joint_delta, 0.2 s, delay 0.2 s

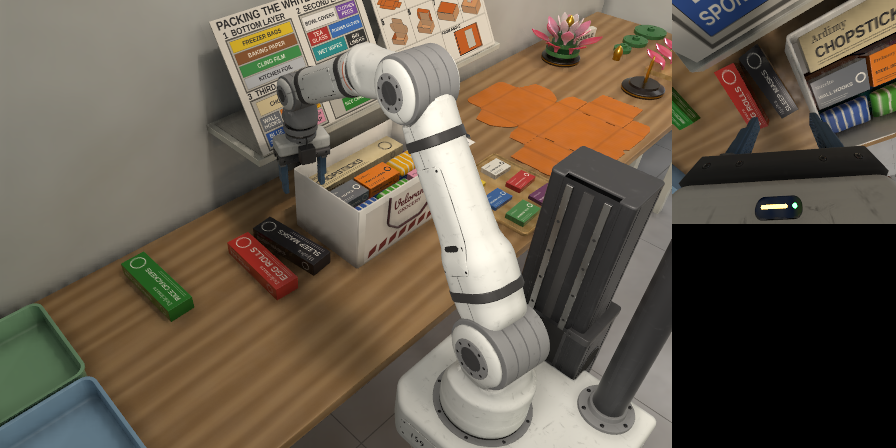R joints 99 31 90 0 59 11, -34 -567 212, 0 1 -100, -94 35 1, 72. Torso joints 481. Base. Camera 620 241 986, -52 -55 -65, -73 68 0

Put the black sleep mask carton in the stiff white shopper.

R478578497501422336500 B500500500
